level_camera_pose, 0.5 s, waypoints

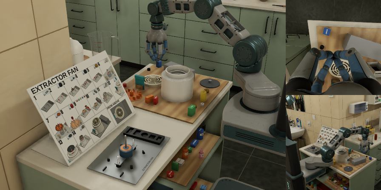R 63 702 1717, 0 100 1, 28 1 -96, 12, tips 0 -15 157, 16 0 157, 0 16 157, -15 0 157. Base. Camera 797, -1 47 88, 100 1 0
R516675679500600501528501404012t500500500i500500500m500500500r500500500 B500500500

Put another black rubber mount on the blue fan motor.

R522656633500600500528500404000t500509496i486500493m500486493r515500493
